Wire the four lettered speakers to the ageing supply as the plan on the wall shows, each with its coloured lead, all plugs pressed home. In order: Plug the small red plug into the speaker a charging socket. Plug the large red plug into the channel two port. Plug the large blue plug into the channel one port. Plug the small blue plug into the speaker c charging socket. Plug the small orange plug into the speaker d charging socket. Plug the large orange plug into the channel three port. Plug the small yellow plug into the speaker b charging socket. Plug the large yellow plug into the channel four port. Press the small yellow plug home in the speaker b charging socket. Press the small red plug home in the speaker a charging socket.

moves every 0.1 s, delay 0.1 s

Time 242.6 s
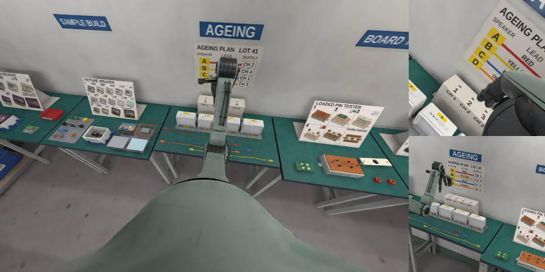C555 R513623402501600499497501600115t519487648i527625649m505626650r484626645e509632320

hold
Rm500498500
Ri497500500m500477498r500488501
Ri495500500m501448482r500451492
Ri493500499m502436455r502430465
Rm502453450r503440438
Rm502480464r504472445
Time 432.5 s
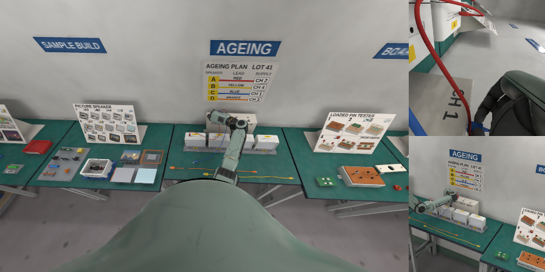C554 R517678425493546589402481502002t519540629i524569632m508554576r486552568e519649298

R500499501t503495501i499508498m500500507r500499507
R500498501t503491500i498513499m500498510r500498509
Rt502490501i498514500m500499508r500498508
Rt501493500i499508500m500499506
R500499501i500502500
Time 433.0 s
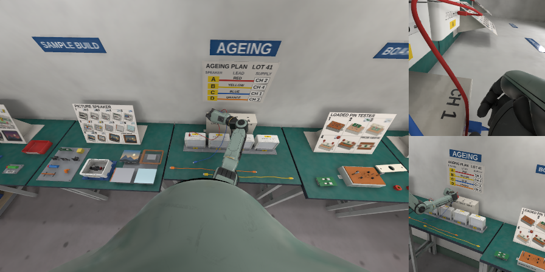C555 R517678425493546588402481502016t522532629i523582630m508552588r486548579e519649297

R500499500t500499500
R500499496i500499500
R500498492t500501500
R499494487499501500500
R499492481497502500500
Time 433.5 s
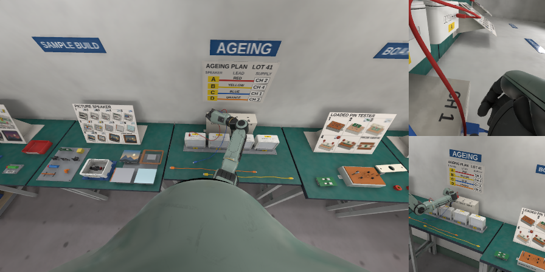C555 R517677423493546588402481503018t522530629i523582630m508552589r486548580e518650296

R498487476495503499500
R496483472493503498500
R494481470490505498500
R492481468488507498500
R491482465485508499500
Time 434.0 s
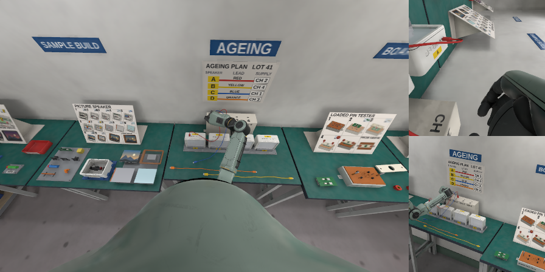C555 R515669407502558581402485513017t522531629i523582630m508552590r486548580e514657285

R489485459480510500500
R488492455477512502500
R487501455475513506500
R487510456474514509500
R488518458474515510500
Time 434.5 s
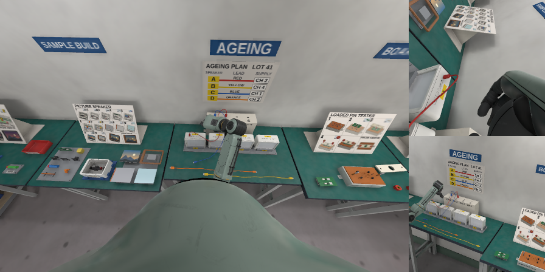C555 R510666382512585551408490539017t522531629i523582630m508552590r486548580e508661276

R487524461474516512500
R486529465476517514500
R485534469478518515500
R485538474480519516500
R485542479483521516500
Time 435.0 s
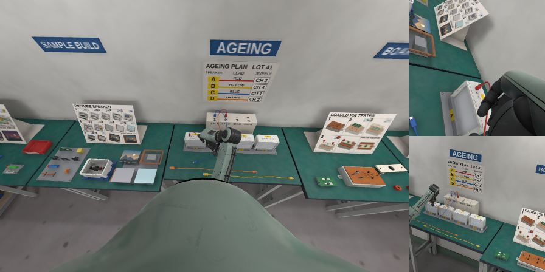C555 R501682360496600506429493570017t522531629i523582630m508552590r486548580e504663267

R486546485486522515500
R485547490489522514500
R485545495492521512500
R487541498495519509500
R489536501498516505500
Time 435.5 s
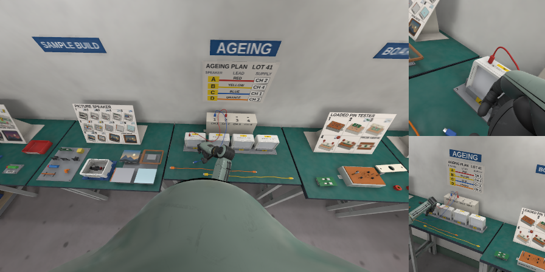C555 R491707353468594490465498593017t522531629i523582630m508552590r486548580e499666252

R492528503500512503500
R496514502501507501500
hold
hold
hold
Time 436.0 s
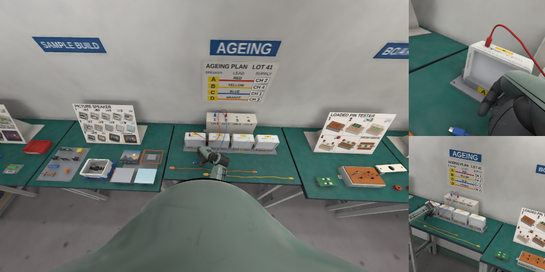C555 R488716354463593495479497598017t522531629i523582630m508552590r486548580e497666246

R494505500t500502500i500497500
R489510499t500504500i501495500
R488513498500501500500t500504500
R490514499500501500500t500500499i500499499
R494513499t500505498i500495498m500500497r500500497
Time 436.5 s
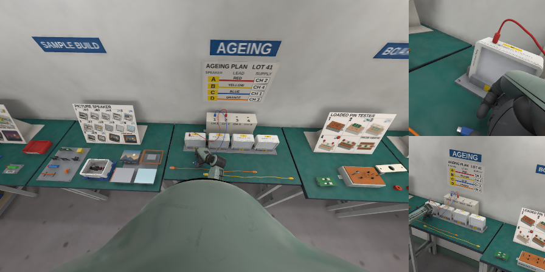C555 R484721354463593495480498598011t522534629i524578630m508552590r486548580e497666245

R498511499t499500500i500499500m500501500r500500499
R499508500t500499500
R500505500t501504499i501496499m500500499r500501499
Rt500500501i500501501m500500501r500500501
hold
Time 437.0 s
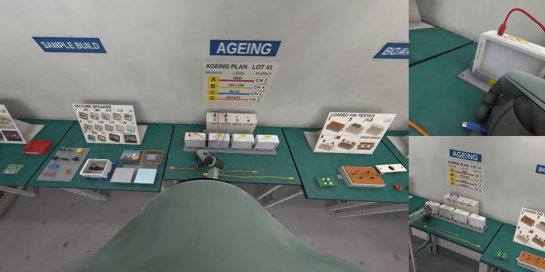C555 R483725354463593495480497598007t523537627i524574629m508553588r486549578e497666245

Rt499498502
Rt499498502
Rt499500502i500498500
Rt499504501i500495500
hold
Ri500495500
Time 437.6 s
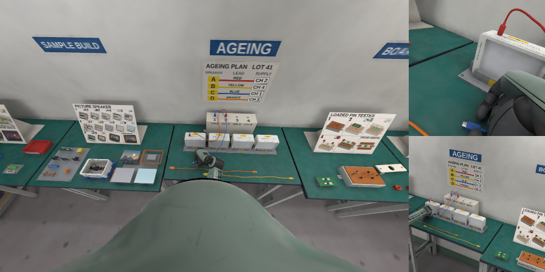C555 R483725354463593495480498598007t523537628i524575631m508553590r487548580e497666245

Ri501495500
Ri500495500
Rt499502500i500495500
Rt499499500i500499499
Rt500501499i501498498m500500499r500500499
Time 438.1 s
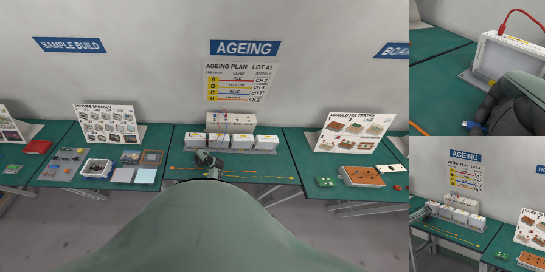C555 R483725354463593495480498598001t523540628i524568631m508553590r487548580e497666245

Rt500503498i501496497m500499496r500500496
Rt500504499
Rt500505499i501495498m500500496r500500496
Rm500500496r500500497
Rm500500496r500500497
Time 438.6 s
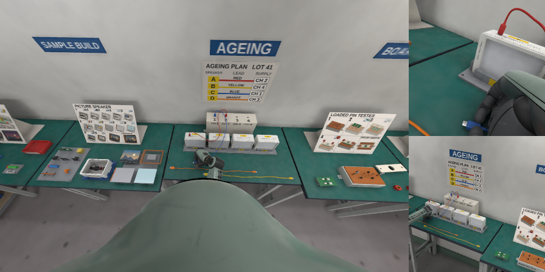C555 R483725354463593495480498598000t523540627i525567630m508552586r487548575e497666245

Rm500500496r500501497
Rm500500496r500501497
hold
Rt500505499m500500496r500501497
hold
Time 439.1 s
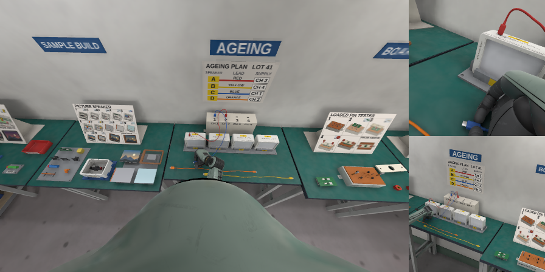C555 R483725354463593495480497598000t523540628i525567630m508552579r487549571e497666244

hold
Rm500502499r500501498
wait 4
R500500501
R500498501
R500495501
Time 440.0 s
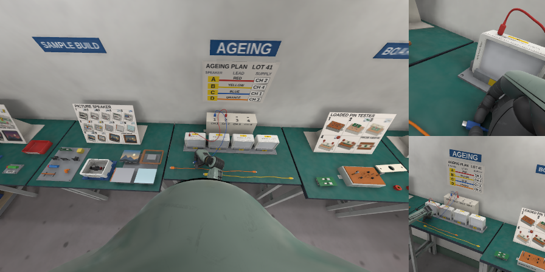C555 R483725354463593495480498598001t523541628i525567630m508554576r486551567e497666245

R500491500t500503499i500496498r500501500
R500489499t500502500i500498499m500499501r500500502
R499489499m500499503r500499503
R499493500t500502499m500499504r500499503
Rr500499503
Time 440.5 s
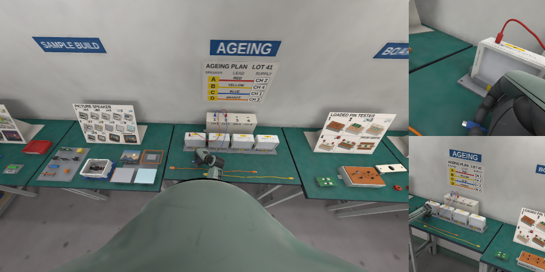C555 R483720354464593495480497598001t523541629i525567631m508553578r486551569e496666244

hold
hold
R507490500500497500500
R514480500500493500500
R520473500500489499500i500497499m500500501
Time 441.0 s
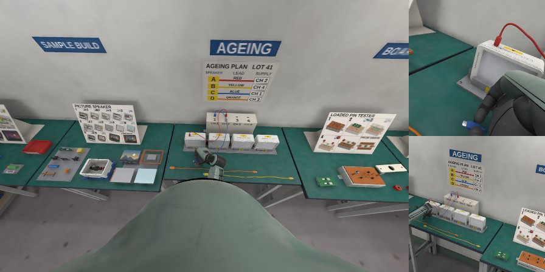C555 R485717353464593494477497597001t523541628i525567631m508553580r487550572e497666245

R525470499500486498500t500503499
R532466499502483497500i500496498m500500499r500501499
R538465499504480495500t500504499i501496498m500501497r500501498
R543465501506479491500t500505498i501495497r500501497
R544467502507479489500m500501497r500501497
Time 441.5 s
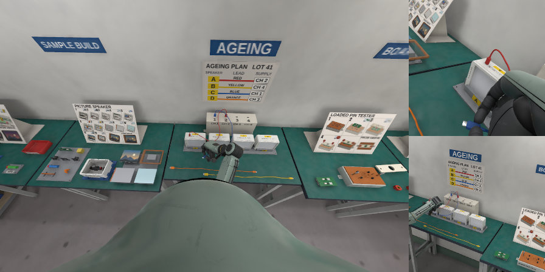C555 R500701353471595489452495587000t523541628i525567631m508553579r486551571e502665257

R543470505510480488500
R543473507513481487500t501506498i501494497
R540477508516483486500m500500499
R536481509519484486500
R532486511521485486500
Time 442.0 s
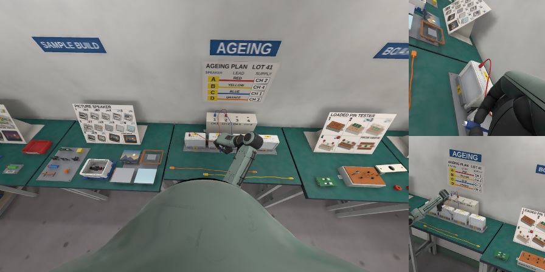C555 R526685357498599510421492560000t523541629i524567631m508554576r486552568e511662269

R529489513524487487500t500505498
R528492514525488488500t500504498i501495498
R528494515526488488500i501496498m500500501
R527496517527488490500t501503499m500499502r500499501
R525499518528488492500t500503499m500499503r500499502
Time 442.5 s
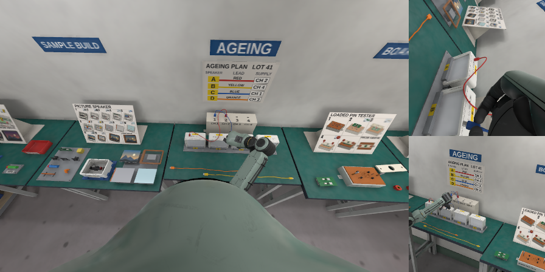C555 R543679367512582556406491534000t523541628i525567631m508554576r486552568e515662267

R523503520527488493500i500497498m500499503r500499503
R521506522525489494500i500496498
R518510523522491495500r500500501
R514513521519492497500i501496498
R510513517515494498500t501504499m500500499r500500499
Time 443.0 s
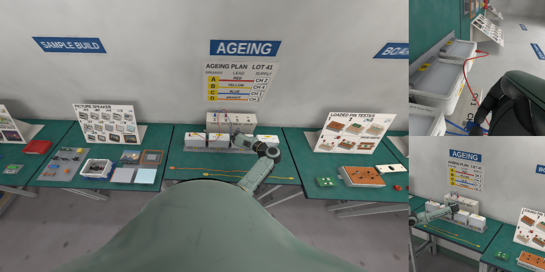C555 R555681380503546588401490509000t523541629i524567631m508553580r486551571e521660269

R506513514510496498500
R502512509505498499500t501503499
R500510505
R500507502m500500501r500500501
R500502501500500499500i500497499m500500502
